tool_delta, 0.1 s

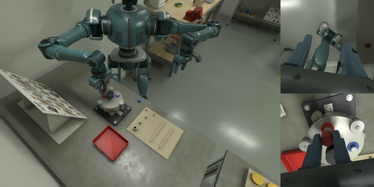R -165 612 511, 0 100 0, 59 0 81, 20. L 280 596 689, 0 100 1, -84 0 -54, 52. Base. Camera 777, 5 77 63, 100 -6 0

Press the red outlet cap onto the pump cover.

R500501513500500500480 B500500500
